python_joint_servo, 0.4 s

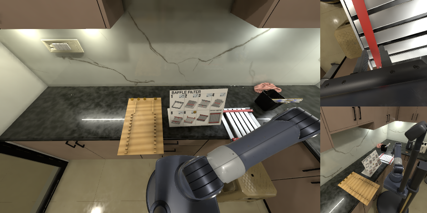R joints 66 72 42 0 65 -158, 315 -578 69, 0 0 -100, 100 4 0, 29. Torso joints 575. Base. Head 0 52. Camera 16 151 787, 62 0 -78, 0 -100 0
arm.servo_j([1.155, 1.264, 0.741, 0.001, 1.134, -2.764])
arm.gripper.move(0.029)
torso.move(0.575)
base.move(0.000, 0.000, 0.000)
head.move(0.000, 0.899)

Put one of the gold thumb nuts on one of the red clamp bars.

arm.servo_j([1.154, 1.245, 0.727, 0.002, 1.169, -2.764])
head.move(-0.001, 0.898)
